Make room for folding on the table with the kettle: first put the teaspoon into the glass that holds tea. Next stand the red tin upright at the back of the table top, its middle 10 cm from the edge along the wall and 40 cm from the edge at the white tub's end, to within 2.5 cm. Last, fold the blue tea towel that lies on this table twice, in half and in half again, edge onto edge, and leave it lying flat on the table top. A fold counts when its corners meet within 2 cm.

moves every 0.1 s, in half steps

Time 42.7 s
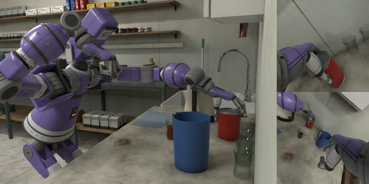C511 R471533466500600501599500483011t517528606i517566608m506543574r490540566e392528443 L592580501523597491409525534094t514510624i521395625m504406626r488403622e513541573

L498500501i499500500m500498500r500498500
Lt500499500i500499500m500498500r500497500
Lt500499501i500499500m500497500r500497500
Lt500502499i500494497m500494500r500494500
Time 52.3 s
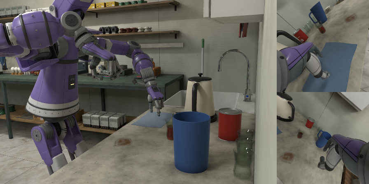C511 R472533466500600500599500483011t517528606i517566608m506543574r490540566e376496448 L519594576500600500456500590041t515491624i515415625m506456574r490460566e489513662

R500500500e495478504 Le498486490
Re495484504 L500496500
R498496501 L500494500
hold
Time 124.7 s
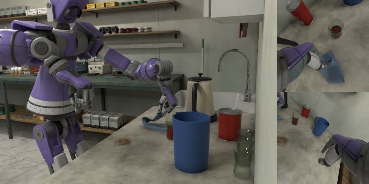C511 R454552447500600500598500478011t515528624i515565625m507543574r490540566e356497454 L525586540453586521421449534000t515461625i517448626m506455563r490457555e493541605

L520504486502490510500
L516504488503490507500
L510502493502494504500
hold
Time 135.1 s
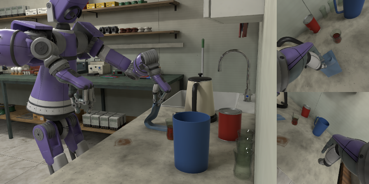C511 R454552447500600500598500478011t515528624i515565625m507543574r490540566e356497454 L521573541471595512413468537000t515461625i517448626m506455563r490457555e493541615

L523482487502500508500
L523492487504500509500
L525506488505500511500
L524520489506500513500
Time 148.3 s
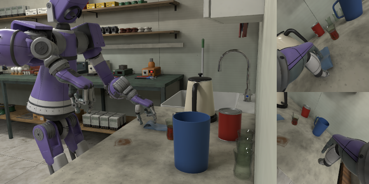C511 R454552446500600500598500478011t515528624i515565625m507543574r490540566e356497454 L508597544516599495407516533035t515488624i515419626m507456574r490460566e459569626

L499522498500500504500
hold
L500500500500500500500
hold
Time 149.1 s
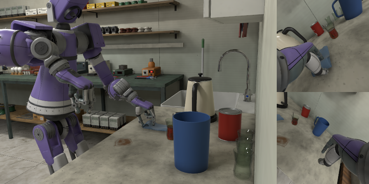C511 R454552446500600500598500478011t515528624i515565625m507543574r490540566e356497454 L508599544517598494407518533020t515477624i515428626m507456574r490460566e458569627

L498500501499500494500t500496499i500506499
L500500500499500494500t501488497i501514496m500500497r500500498
L500500500497500495500t502480494i503520493r500500497
L498500501497500495500t502481494i503518494m500500497r500500497
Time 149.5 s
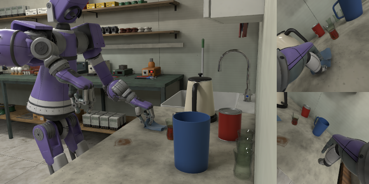C511 R454552446500600500598500478011t515528624i515565625m507543574r490540566e356497454 L508598544521598493408522532000t516464621i517444622m507456571r490460563e457570628

L498500501497500495500t501488497i502510497m500500497r500500497
L497502499497500495500t501493498i501505499m500500497r500500497
Lt501497499i500502500m500500497r500500497
L500502500499500498500t500499500i499500501m500500497r500500497
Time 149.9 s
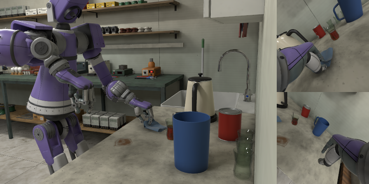C511 R454552446500600500598500478011t515528624i515565625m507543574r490540566e356497454 L508598544524597492409525532000t516464622i517444623m507456568r490460560e456570629

Lt500500501i499499501m500500497r500499497
Lt500501501i499498501
L500500500t500501501r500499500
Lt500501501i500499501m500500502r500500502
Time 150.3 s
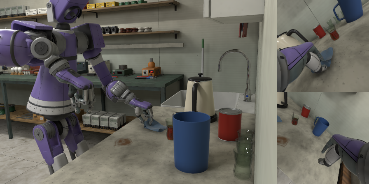C511 R454552446500600500598500478011t515528624i515565625m507543574r490540566e356497454 L508599544524597491409526532002t515466623i516441624m507456565r490458558e456570629

Lt500502501i500499501m500500503r500500504
Lm500500504
Lm499500503r500501503
Lm499500503r500501502
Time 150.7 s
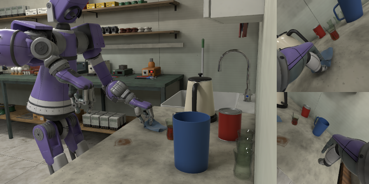C511 R454552446500600500598500478011t515528624i515565625m507543574r490540566e356497454 L508599544524597491409526532004t515467624i516440625m506457570r490459562e456570629

L500500500501500502500r500500502
L498500501504502509500t500504500i499495500m500500502r500500502
L496500502507502519500t500511500i499489500m500500502r500500503
L497500499508500523500t500513500i499486500m500500502
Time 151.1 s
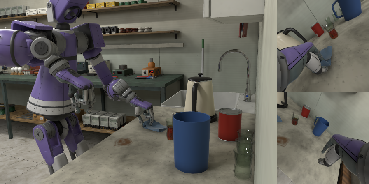C511 R454552446500600500598500478011t515528624i515565625m507543574r490540566e356497454 L507599544518598494408519533011t515472624i515435625m506457572r490459564e457569628

L498498501508500523500m500500502
L498496501508500523500t500505500
L498496501507500519500
L496498502503500512500
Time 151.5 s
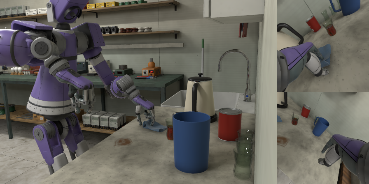C511 R454552446500600500598500478011t515528624i515565625m507543574r490540566e356497454 L506598544501600500406501534026t515482624i515425625m506457574r490459566e461569624

L495500503
L495500503
L495500503
L495500503
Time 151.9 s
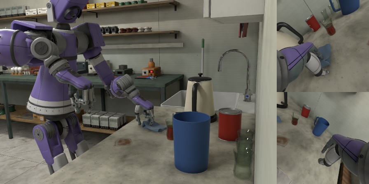C511 R454552446500600500598500478011t515528624i515565625m507543574r490540566e356497454 L505598545501600500406501534026t515482624i515425625m506457574r490459566e460569624

L495500503
hold
hold
hold
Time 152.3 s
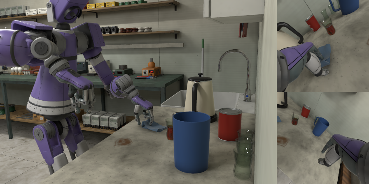C511 R454552446500600500598500478011t515528624i515565625m507543574r490540566e356497454 L504598545501600500406501534026t515482624i515425625m506457574r490459566e460569624

L502500499505498511500
L504500498509498520500e524492476
L507496497511500528500
L507494497511500534500
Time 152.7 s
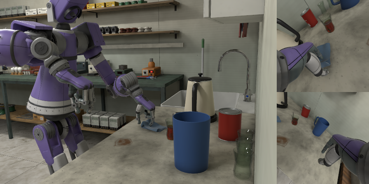C511 R454552446500600500598500478011t515528624i515565625m507543574r490540566e356497454 L505598545485599506407484533026t515482624i515425625m506457574r490459566e464568620

L509492496512500536500
L509492496512500536500
L510494498513500538500
L509494496512500536500
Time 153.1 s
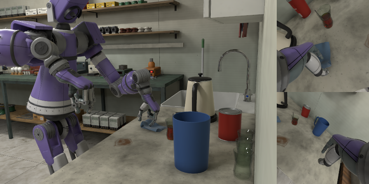C511 R454552446500600500598500478011t515528624i515565625m507543574r490540566e356497454 L505596545460590515415457530026t515482624i515425625m506457574r490459566e470564611

L509494496512500536500e542468463
L512496497512500536500i500499500e547460469
L512496497512500532500e546458475
L509496496510500526500e536462479
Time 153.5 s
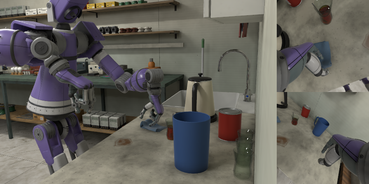C511 R454552446500600500598500478011t515528624i515565625m507543574r490540566e356497454 L507595544439576522428435525026t515482624i515425625m506457574r490459566e479557603

L505498497507500521500e528470485
L504500500504500514500
hold
hold
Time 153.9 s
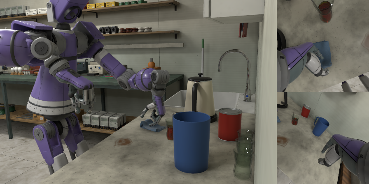C511 R454552446500600500598500478011t515528624i515565625m507543574r490540566e356498454 L507594544433570524434429523026t515482624i515424625m506457574r490459566e483552601

hold
L502500499499500498500t500495500i500505500
L504502498497500499500i500510500
L504504498497500497500t500495500i500504500
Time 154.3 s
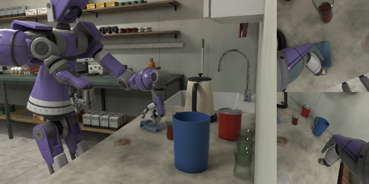C511 R454552446500600500598500478011t515528624i515565625m507543574r490540566e356498454 L508594544433571523433430524019t515478624i515431625m506457574r490459566e483552601

L502506499497500495500t500496500i500504500
L500504500497500488500t500497500i500503500
L500504500493500481500t500496500
L498504501489500472500t500495499i500505499
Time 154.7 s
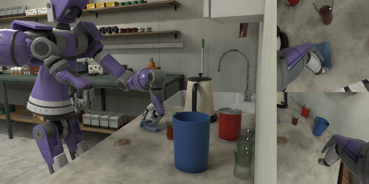C511 R454552446500600500598500478011t515528624i515565625m507543574r490540566e356497454 L508596544441578521426438526013t515473624i515434625m506457574r490459566e482554604

L495506504489500466500t500499500i500501500
L491504504488500464500t500496499i500505499
L490502502489500466500t501490498i502510498m500500497r500500497e482518546
L490504502489500466500t500499500i500501500m500499500r500501500
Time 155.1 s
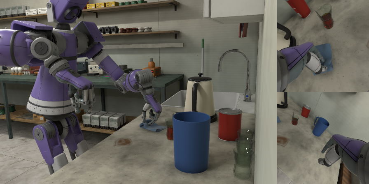C511 R454553446500600500598500478011t515528624i515565625m507543574r490540566e356498454 L507597544464592513413462531002t516466623i517441624m506456572r490459564e478559613

L493504503488500464500t500504501i499494501m500500501r500500501
L493504503487500466500r500500502
L493504503488500468500t499504501
L492504502489500472500
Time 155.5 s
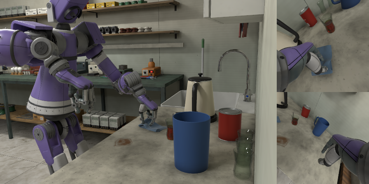C511 R454552446500600500598500478011t515528624i515565625m507543574r490540566e356498454 L507598544487599504407487533012t515472624i515434625m506456574r490460566e473562622

L494504501492500477500t500502500
L496504502495500485500t500501500
L498504501498500492500
hold
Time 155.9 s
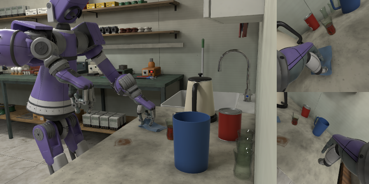C511 R454552446500600500598500478011t515528624i515565625m507543574r490540566e356498454 L506598544497600501406497534013t515473624i515434625m506456574r490460566e470564625

hold
hold
hold
hold
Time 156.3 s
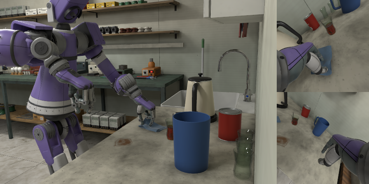C511 R454552446500600500598500478011t515528624i515565625m507543574r490540566e356498454 L506598544497600501406497534013t515473624i515434625m506456574r490460566e469564625

L503500501503500505500t500499500
L504498500505500515500
L508498498509498524500
L508498498512500530500
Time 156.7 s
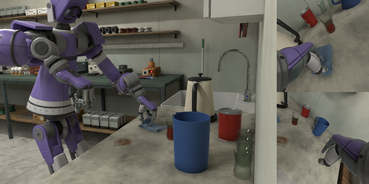C511 R454552446500600500598500478011t515528624i515565625m507543574r490540566e356498454 L507598544484599506407483532012t515472624i515434625m506456574r490460566e472563622

L508496498511500534500
L507496497511500534500t499500500
L507496497511500533500
L505492497510502526500
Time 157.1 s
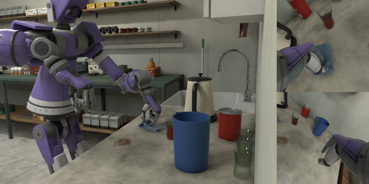C511 R454552446500600500598500478011t515528624i515565625m507543574r490540566e356498454 L508597544461591514414459531012t514472624i515434625m506456574r490460566e477560614

L502478499503510512500t501500500
L500462500497518495500e516486510
L498454501493524485500e515486524
L496456502490528483500
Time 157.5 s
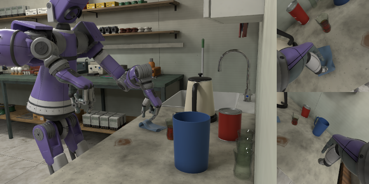C511 R454552446500600500598500478011t515528624i515565625m507543574r490540566e356498454 L508590544465592517417461541012t515472624i515434625m506456574r490460566e480557615

L497470503490532487500
L498484505490536493500
L499494507492536497500
L499498507490536498500
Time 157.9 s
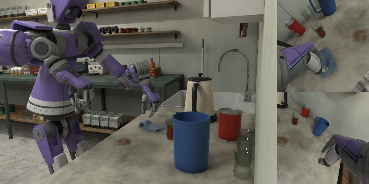C511 R454552446500600500598500478011t515528624i515565625m507543574r490540566e356498454 L508586545476596518430471565012t515472624i515434625m506456574r490460566e481555621

L499498507489536496500
L500498509489536496500
L500496509490534498500
L502496508490536498500
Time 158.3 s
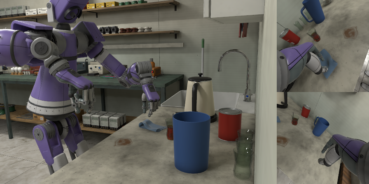C511 R454552446500600500598500478011t515528624i515565625m507543574r490540566e356498454 L508585547483597516449478583012t515472624i515434625m506456574r490460566e481554627

L502496508489536496500
L499498507489536496500
L497498508492536497500
L499498507492536497500
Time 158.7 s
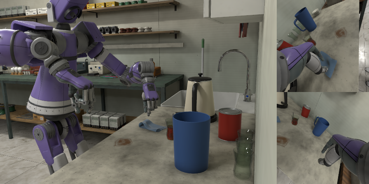C511 R454552446500600500598500478011t515528624i515565625m507543574r490540566e356498454 L508585548489598513469484594012t515472624i515434625m506456574r490460566e482552632

L502496508490536498500
L500496509490536498500
L500498509489534496500
L500498509489534496500
